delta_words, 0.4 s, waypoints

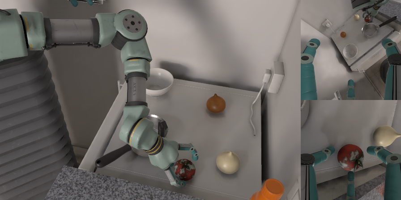R 93 759 518, 56 83 9, 69 -40 -61, 81, tips 0 -49 147, 42 24 146, -42 24 147. L -198 387 945, 66 65 -38, -50 -1 -87, 142, tips 0 82 147, 71 -41 147, -71 -41 147. Camera 739, 0 68 74, 100 1 0

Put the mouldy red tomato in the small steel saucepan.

R up 1 near 1 close 10t500505500i496498500m504497500 L right 0 tipaway 0
